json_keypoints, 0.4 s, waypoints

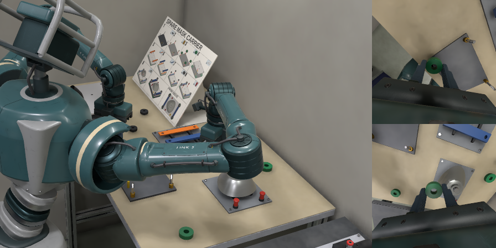R 406 -276 137, 2 0 -100, 99 11 2, 39. L 329 67 89, 0 1 -100, 29 -96 -1, 38. Base. Camera -671 -1014 1002, 68 54 -50, 65 -76 6
{"right": {"points": [403.8, -276.3, 256.6, 377.1, -279.2, 136.0, 435.4, -272.8, 137.2]}, "left": {"points": [328.8, 66.7, 209.2, 337.4, 39.7, 89.1, 320.4, 95.1, 89.4]}, "base": [0.0, 0.0, 0.000]}

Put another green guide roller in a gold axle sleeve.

{"right": {"points": [349.0, -200.6, 258.9, 340.2, -201.3, 138.8, 360.7, -198.9, 139.0]}, "left": {"points": [328.9, 66.8, 209.6, 331.9, 57.9, 89.5, 326.0, 77.0, 89.6]}, "base": [0.2, 0.0, 0.000]}
